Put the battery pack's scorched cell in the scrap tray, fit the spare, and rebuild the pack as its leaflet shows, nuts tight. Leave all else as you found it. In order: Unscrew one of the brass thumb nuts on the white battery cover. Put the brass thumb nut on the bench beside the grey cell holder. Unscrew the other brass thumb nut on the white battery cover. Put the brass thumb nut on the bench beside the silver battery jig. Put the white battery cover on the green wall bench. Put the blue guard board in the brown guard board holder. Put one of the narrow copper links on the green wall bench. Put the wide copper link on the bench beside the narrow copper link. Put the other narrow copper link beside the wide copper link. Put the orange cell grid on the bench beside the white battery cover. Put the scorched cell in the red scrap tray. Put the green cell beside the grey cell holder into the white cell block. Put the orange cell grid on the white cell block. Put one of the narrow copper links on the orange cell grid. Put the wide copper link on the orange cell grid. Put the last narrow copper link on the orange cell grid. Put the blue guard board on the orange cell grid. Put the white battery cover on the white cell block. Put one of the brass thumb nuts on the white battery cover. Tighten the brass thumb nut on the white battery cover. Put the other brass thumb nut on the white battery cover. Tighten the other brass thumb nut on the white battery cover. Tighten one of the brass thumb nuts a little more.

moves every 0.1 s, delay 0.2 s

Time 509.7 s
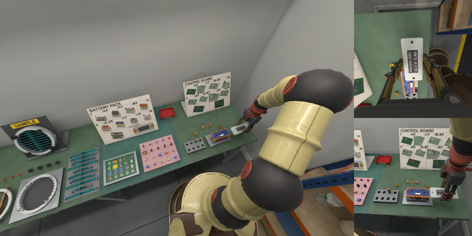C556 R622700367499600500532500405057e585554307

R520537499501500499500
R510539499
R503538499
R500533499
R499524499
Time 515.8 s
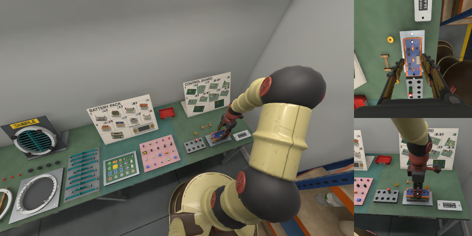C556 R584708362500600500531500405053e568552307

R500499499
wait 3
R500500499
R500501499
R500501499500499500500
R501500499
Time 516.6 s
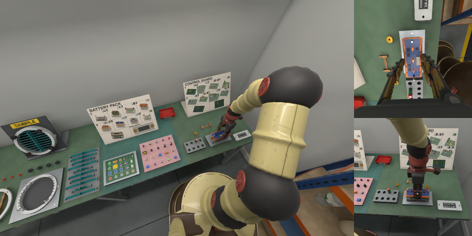C556 R584709362500600501531501405053e568552307

hold
R500501498
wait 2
R500501499500500500490
R500501498500500500490
R500501498500500500490
hold
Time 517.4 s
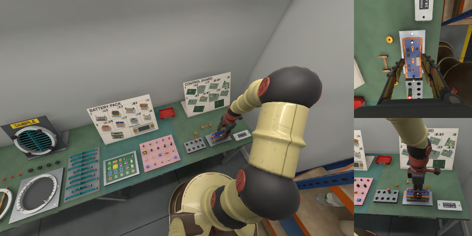C556 R584709362500600501532501405053e569552308

R500501499500500500490
R500501499500500500490
hold
hold
hold
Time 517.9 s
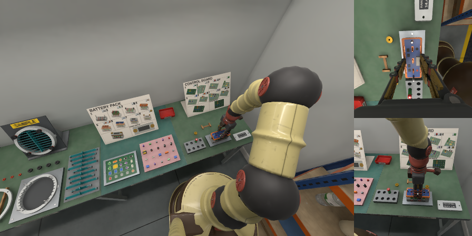C556 R584709362500600501532501405044e569552308

R500501499500500500504
R499503499500500500515
hold
R499502500
R500501499500500500492
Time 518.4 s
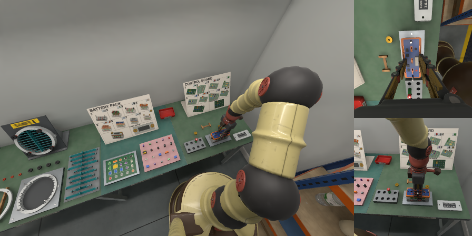C556 R584709362500600501532501405041e568552308

R500500498500500500487
R500500497
hold
hold
hold
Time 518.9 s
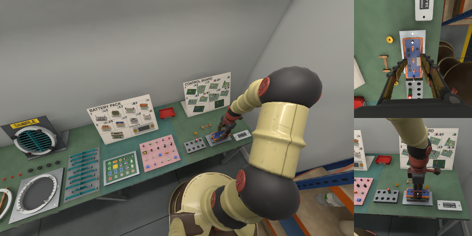C556 R584709362500600501532501405051e569552307

hold
hold
hold
R499500500
R500498500
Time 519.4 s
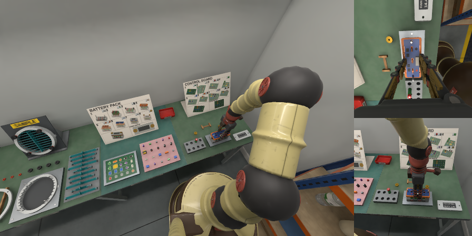C556 R584709362500600501532501405040e568552308

R500497500
R500496500
hold
R500496500
hold
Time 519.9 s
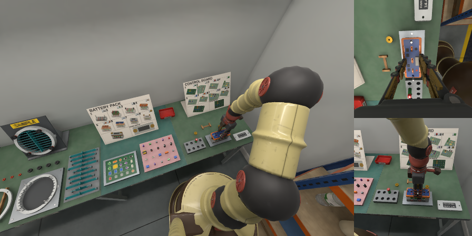C556 R584708362500600501532501405039e568552307

hold
hold
R500500499
R500501499500500500513
hold
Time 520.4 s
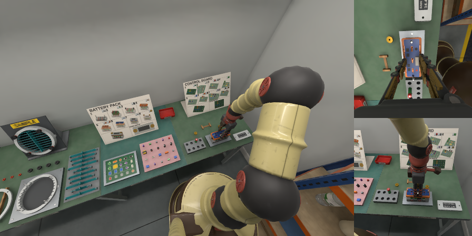C556 R584708362500600501532501405039e568552307

hold
hold
hold
hold
hold
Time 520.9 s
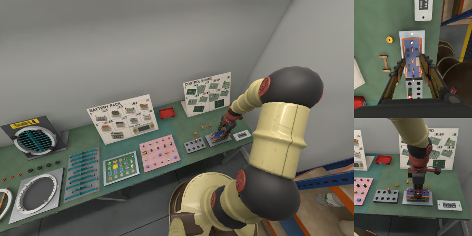C556 R584708362500600500532500405052e568552307

hold
R500495499
R500491499
R500489499501502500500
R499490499500504500500
R499493499500509500500
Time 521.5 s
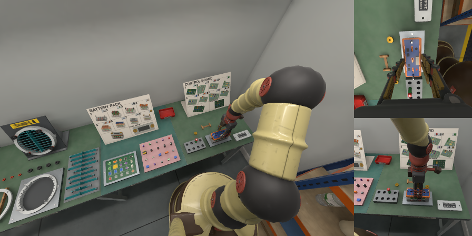C556 R584706361500600501531501405052e568550305

R499495499500513500500
R499497499500517500500
R499498499500519500500
R500499499500520500500
R500499499500520500500
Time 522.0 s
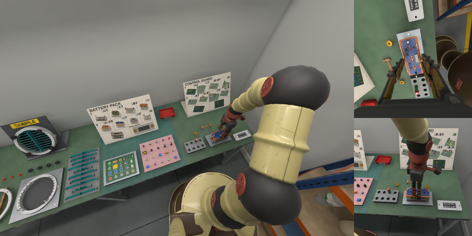C556 R584704362500600501508501400052e567549304

R500498500500520500500
R500497500500520500500
R500498499500520500500
R500498499500520500500
R500498499500520500500
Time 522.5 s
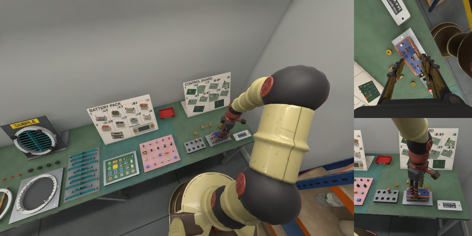C556 R584704362500600500472501404052e568549304

R500498499500520500500
R500498499500520500500
R500498499500520500500
R500498499500520500500
R501498499500520500500
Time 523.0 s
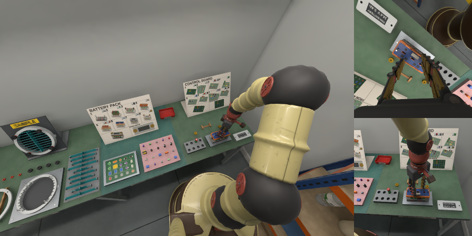C556 R584704362501600500440500420052e568549304

R500497499500520500500
R500497499500520500500
R500498499500520500500
R500499499500520500500
R500499500500520500500
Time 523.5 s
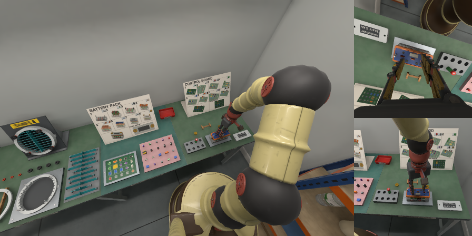C556 R584703363501600500416500446052e568549304

R499498499500520499500
R500498499500520499500
R500497499500520500500
R500498499500520500500
R500498499500520500500
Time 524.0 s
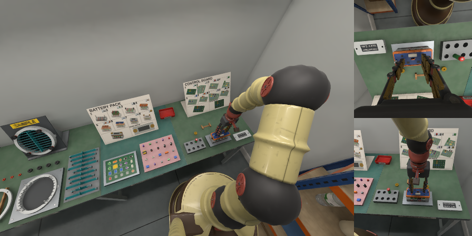C556 R585703363501600499402501479052e567549304

R500499499500520500500
R500498499501520500500
R499498499501520500500
R499498499500520500500
R499499499500520500500
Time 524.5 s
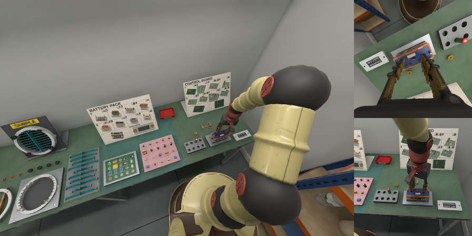C556 R585703363501600500401501514052e567549303

R500499499500520500500
R500498499500520500500
R500497499500520500500
R499498499500520500500
R499498499500520500500
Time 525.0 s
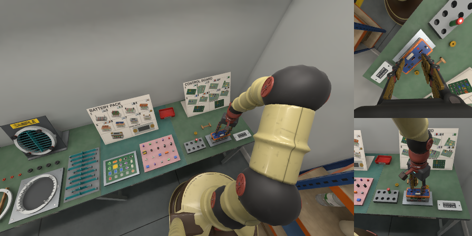C556 R585703363501600499412501548052e567549303

R500498499500520500500
R500498499500520500500
R500498499500520500500
R500498499500519500500
R500498499500519500500
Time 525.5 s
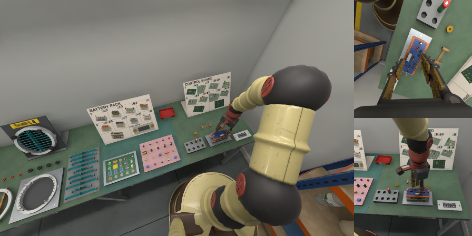C556 R585703363500600499435501576052e567549303

R500498499500520500500
R500498499501519500500
R500499499501516500500
R500499499500509500500
R500499499
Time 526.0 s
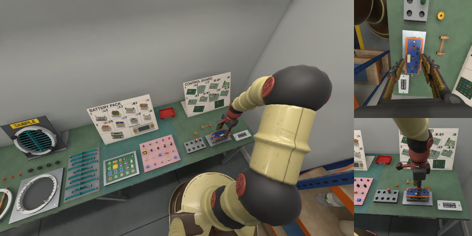C556 R586703363500600499463501593052e567549303

R500499499500501500500
hold
hold
R500501499500501500500
R500504500500502500500
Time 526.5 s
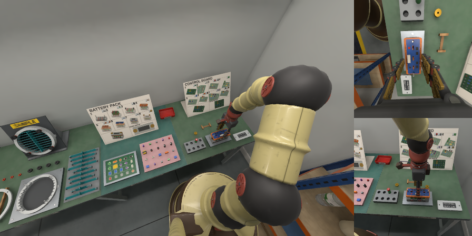C556 R586703363500600499466501594052e567549303

R499506500500502500500
R499507500
R500506499
R500505498
R500503498
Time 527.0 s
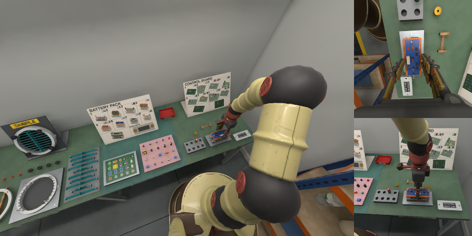C556 R586706363500600499468501595052e568551306

R500502498
hold
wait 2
R499499500500500500495
R498499501499500500500
hold
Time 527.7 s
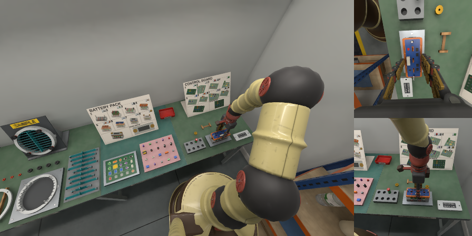C556 R586708363500600499468501595052e568552307

R499499500499500499505
R499500499499500499500
hold
R500501499
R501501499
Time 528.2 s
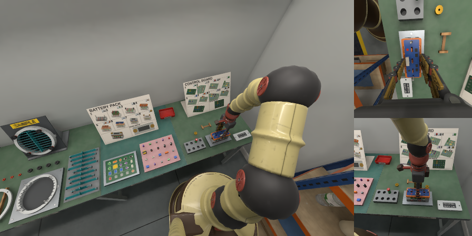C556 R585708363501600497468503595047e568552308

R500501499
hold
hold
hold
hold
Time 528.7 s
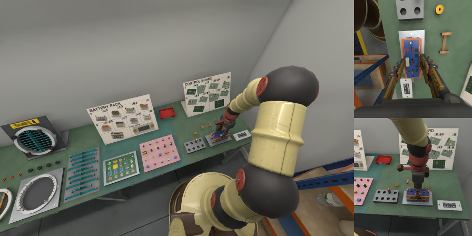C556 R585709364501600497468503595047e568553308

R500500498500500500490
R500500498500500500490
R500500498500500500490
hold
R500500499500500500490
hold
R500502500500500500495
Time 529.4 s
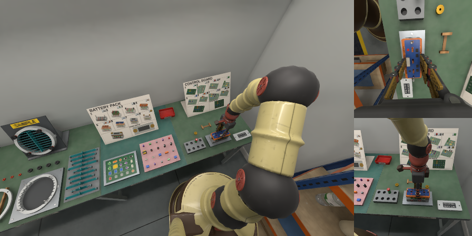C556 R585708364501600497468503595038e568552309

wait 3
R500501500
R500499500
R500498500
R500497500
R499496500
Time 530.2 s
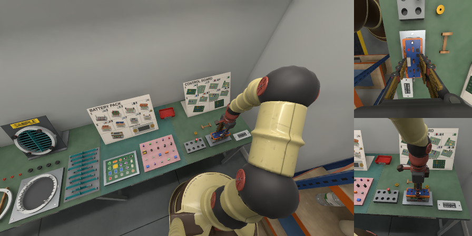C556 R586708363501600497468503595038e568552308

R499495500
hold
hold
hold
R501497500
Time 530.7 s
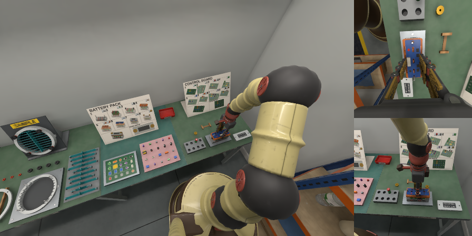C556 R585708363501600496468504595038e568552308

R501497499
R501496499
R500496499
R500496499
R500496499
hold
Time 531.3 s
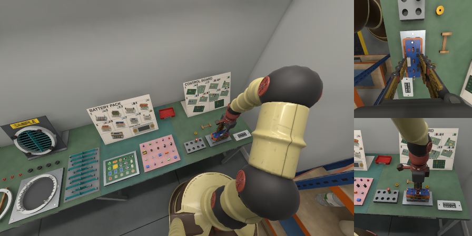C556 R586707363501600497468503595038e568551307

R500497499
hold
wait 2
R500497499
R500496498
R500494498
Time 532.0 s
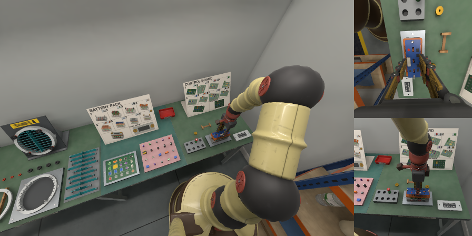C556 R586706363501600497468503595038e568551306

R500494498
R500492499
R500491499
R500489499
R499489500
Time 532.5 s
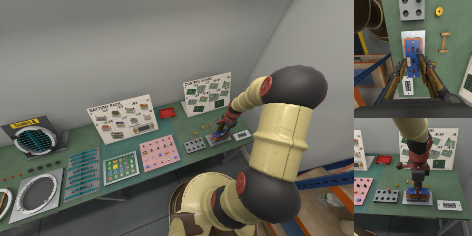C556 R586704362501600497468503595038e567549304

R498490501
R496492504
R492495510
R487497517
R483499522
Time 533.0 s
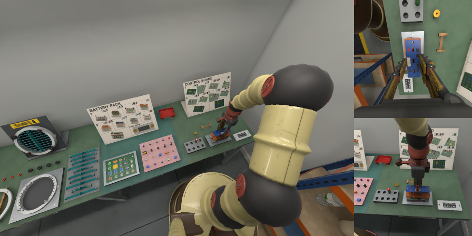C556 R585699364501600497468503595038e566548303

R481499525
R481500525
R481500525
R481502523
R482505522
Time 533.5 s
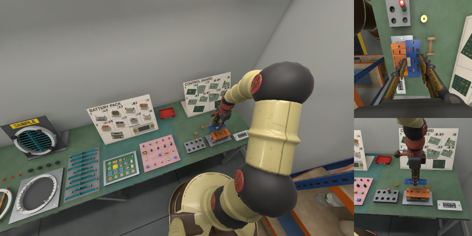C556 R576700376501600496468504595038e562551310

R484512520
R486520518
R489525515
R491525512
R494523508
